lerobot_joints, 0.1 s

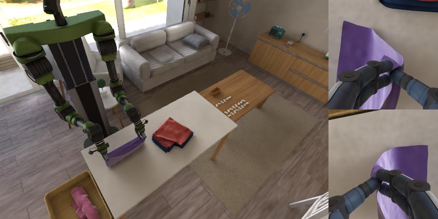R joints -14 5 104 -14 -67 -160, 559 -126 985, 7 -1 -100, -99 8 -7, 0, tips 0 -12 145, 12 -1 146, -12 0 146. L joints -9 3 103 -13 -64 -163, 556 171 967, 7 1 -100, 99 12 7, 0, tips 0 17 143, 12 5 144, -12 4 144. Torso joints 756. Base. Camera 1217 -205 2140, -49 45 -75, 62 78 5
{"right_j1.pos": -14.4, "right_j2.pos": 4.9, "right_j3.pos": 103.9, "right_j4.pos": -14.4, "right_j5.pos": -67.1, "right_j6.pos": -160.3, "right_grip.pos": 0, "right_thumb_x.pos": 0.0, "right_thumb_y.pos": -12.3, "right_thumb_z.pos": 145.0, "right_index_x.pos": 11.5, "right_index_y.pos": -1.2, "right_index_z.pos": 146.2, "right_middle_x.pos": -11.5, "right_middle_y.pos": -0.2, "right_middle_z.pos": 146.1, "left_j1.pos": -9.4, "left_j2.pos": 2.9, "left_j3.pos": 103.4, "left_j4.pos": -13.0, "left_j5.pos": -64.0, "left_j6.pos": -162.6, "left_grip.pos": 0, "left_thumb_x.pos": 0.0, "left_thumb_y.pos": 17.4, "left_thumb_z.pos": 143.4, "left_index_x.pos": 11.5, "left_index_y.pos": 4.6, "left_index_z.pos": 144.4, "left_middle_x.pos": -11.5, "left_middle_y.pos": 4.2, "left_middle_z.pos": 144.1, "t1.pos": 756.1, "forward.pos": 0.0, "left.pos": 0.0, "turn_left.pos": 0.0}

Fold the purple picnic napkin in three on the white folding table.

{"right_j1.pos": -14.7, "right_j2.pos": 4.6, "right_j3.pos": 104.3, "right_j4.pos": -14.6, "right_j5.pos": -67.2, "right_j6.pos": -160.0, "right_grip.pos": 0, "right_thumb_x.pos": 0.0, "right_thumb_y.pos": 3.0, "right_thumb_z.pos": 138.2, "right_index_x.pos": 11.5, "right_index_y.pos": -11.6, "right_index_z.pos": 140.4, "right_middle_x.pos": -11.5, "right_middle_y.pos": -11.8, "right_middle_z.pos": 140.1, "left_j1.pos": -9.2, "left_j2.pos": 2.6, "left_j3.pos": 103.7, "left_j4.pos": -12.9, "left_j5.pos": -64.0, "left_j6.pos": -162.7, "left_grip.pos": 0, "left_thumb_x.pos": 0.0, "left_thumb_y.pos": 7.6, "left_thumb_z.pos": 139.5, "left_index_x.pos": 11.5, "left_index_y.pos": 10.9, "left_index_z.pos": 141.1, "left_middle_x.pos": -11.5, "left_middle_y.pos": 11.1, "left_middle_z.pos": 140.4, "t1.pos": 756.1, "forward.pos": 0.1, "left.pos": -0.2, "turn_left.pos": 0.0}
